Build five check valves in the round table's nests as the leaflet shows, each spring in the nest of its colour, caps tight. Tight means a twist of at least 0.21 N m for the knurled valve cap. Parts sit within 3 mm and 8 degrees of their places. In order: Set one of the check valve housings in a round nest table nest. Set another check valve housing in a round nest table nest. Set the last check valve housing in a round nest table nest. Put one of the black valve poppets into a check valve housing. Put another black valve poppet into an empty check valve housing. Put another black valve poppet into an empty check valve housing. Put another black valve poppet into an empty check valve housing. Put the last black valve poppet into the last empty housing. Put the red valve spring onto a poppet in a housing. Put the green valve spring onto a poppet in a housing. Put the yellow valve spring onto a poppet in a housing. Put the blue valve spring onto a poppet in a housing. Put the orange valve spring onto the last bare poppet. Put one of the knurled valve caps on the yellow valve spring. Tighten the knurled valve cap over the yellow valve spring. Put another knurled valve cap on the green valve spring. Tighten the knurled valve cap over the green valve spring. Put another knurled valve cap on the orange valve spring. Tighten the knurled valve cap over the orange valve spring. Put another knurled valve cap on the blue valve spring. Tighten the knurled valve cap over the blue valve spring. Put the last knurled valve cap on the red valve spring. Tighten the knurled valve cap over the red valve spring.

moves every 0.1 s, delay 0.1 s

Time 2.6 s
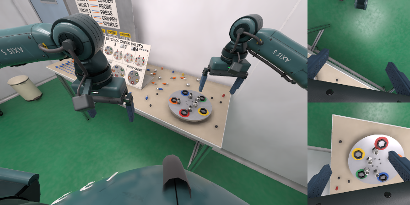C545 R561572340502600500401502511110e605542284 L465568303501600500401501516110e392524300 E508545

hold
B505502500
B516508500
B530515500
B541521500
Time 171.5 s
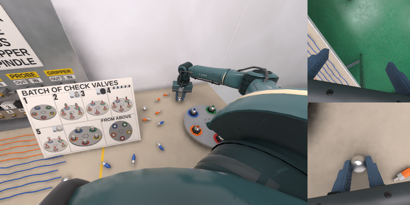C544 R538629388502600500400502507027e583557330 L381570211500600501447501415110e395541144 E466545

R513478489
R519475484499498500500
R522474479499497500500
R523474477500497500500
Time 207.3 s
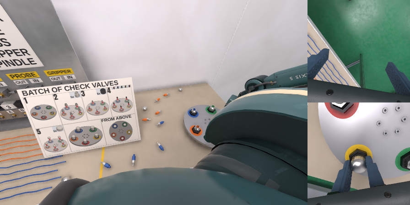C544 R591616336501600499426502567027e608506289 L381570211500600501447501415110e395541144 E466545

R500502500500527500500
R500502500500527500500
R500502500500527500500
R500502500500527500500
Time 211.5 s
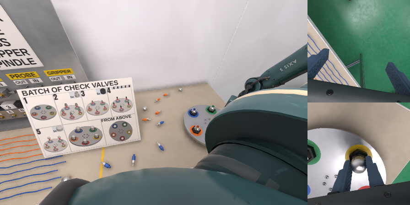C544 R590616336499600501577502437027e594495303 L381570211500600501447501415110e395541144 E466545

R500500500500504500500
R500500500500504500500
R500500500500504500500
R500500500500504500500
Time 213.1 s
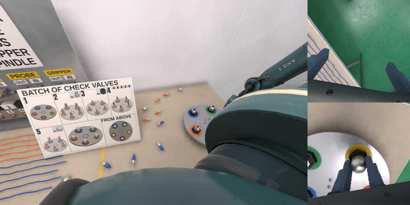C544 R590616336499600502569502428027e593494304 L381570211500600501447501415110e395541144 E466545

hold
hold
R500500500500500500514
R500500500500500500509
hold
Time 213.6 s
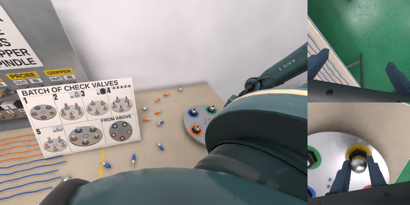C544 R590616336499600502570502429031e593494304 L381570211500600501447501415110e395541144 E466545

hold
hold
hold
R500496500
R500491500
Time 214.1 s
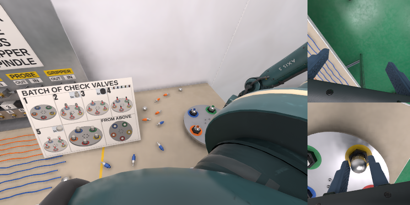C544 R590616336499600501570502429036e593494304 L381570211500600501447501415110e395541144 E466545

R500485500
R499481500
R497480501
R493482503
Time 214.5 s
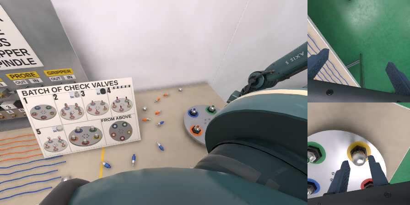C544 R590609336499600502570502429036e592490300 L381570211500600501447501415110e395541144 E466545

R487487506500497500500
R480493510500493500500
R472497514500491500500
R465498517500490500500
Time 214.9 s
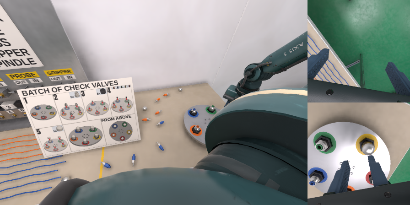C544 R583604339499600502575501434036e589487299 L381570211500600501447501415110e395541144 E466545

R462499518500490500500
R462499518500490500500
R462500518500490501500
R462500518500490501500
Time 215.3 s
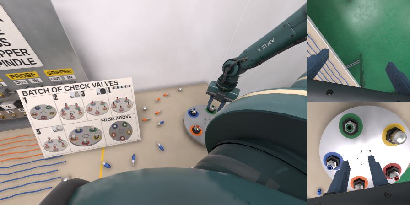C544 R567604347500600501584501446036e584487307 L381570211500600501447501415110e395541144 E466545

R462500519500490500500
R462499519500490500500
R461499519500490501500
R462500518500490501500
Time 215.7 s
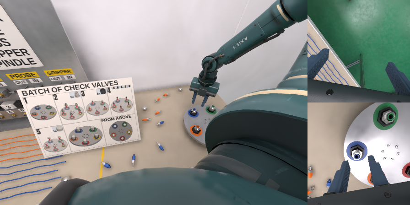C544 R552604354500600501591501457036e577490316 L381570211500600501447501415110e395541144 E466545

R461500518500489501500
R461500519500489500500e483511519
R461500519501490500500e486516518
R462500519501490500500e486516517
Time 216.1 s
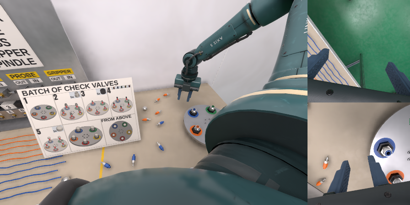C544 R533604363499600500597501474036e570495324 L381570211500600501447501415110e395541144 E466545

R465500516500490501500e485515516
R468501514500490501500e486515515
R471505511500492500500e484514513
R473508509500494500500
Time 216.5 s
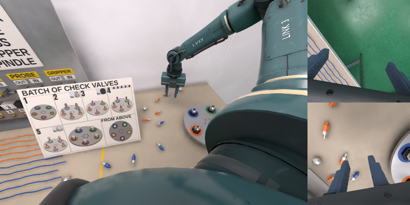C544 R518604370499600500599501489036e563502331 L381570211500600501447501415110e395541144 E466545

R475511506500495501500
R476513504501496501500e483512510
R478514503501496500500e487516510
R480515503500496500500
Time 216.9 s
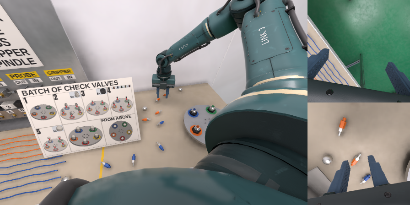C544 R508609372499600501600501496036e555507336 L381570211500600501447501415110e395541144 E466545

R481514502500496501500
R480514502500496501500
R480514502500496500500
R481513502500496500500
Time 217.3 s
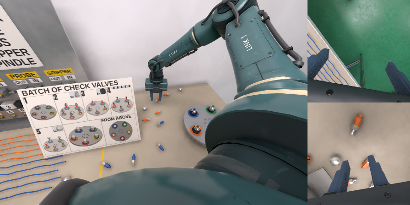C544 R499615373498600500600502502036e548513340 L381570211500600501447501415110e395541144 E466545

R485510501501496500500
R490507501
R495503500500499501500
hold
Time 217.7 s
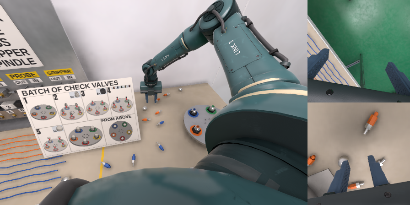C544 R493619373499600501600501507036e541517341 L381570211500600501447501415110e395541144 E466545

R500500500
hold
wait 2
R501499501
R503498503501499500500e498496499
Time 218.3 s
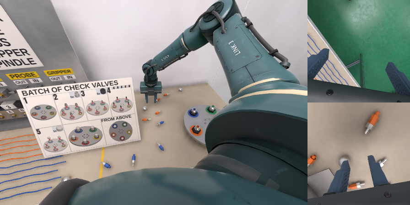C544 R493619373498600500600502507036e541517341 L381570211500600501447501415110e395541144 E466545

R506495506502497499500
R511490510503495499500
R517486515504493498500
R523483518505491498500
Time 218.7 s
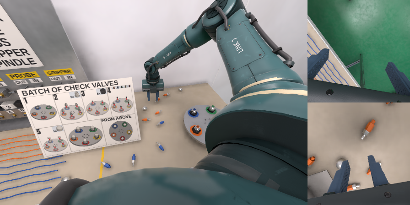C544 R497616377499600504599501512036e542515341 L381570211500600501447501415110e395541144 E466545

R527479520505490497500e516486494
R532476521505488496500e518484492
R537474522506486496500e522483490
R542472521506485495500e526484489
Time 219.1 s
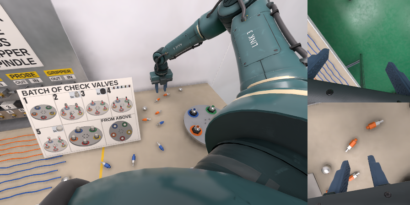C544 R510607386502599512596494529036e549509338 L381570211500600501447501415110e395541144 E466545

R545471520506484494500e528485487
R548471517505482493500e531486485
R551472514504481493500e533489483
R552475510503480493500e534492481
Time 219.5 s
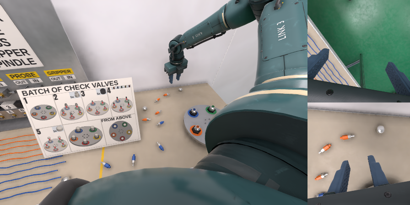C544 R527596393506598520586485548036e562503332 L381570211500600501447501415110e395541144 E466545

R552479505502479492500e535495480
R549483501501477492500e536499480
R546488498500476492500e535503480
R543495494499475492500
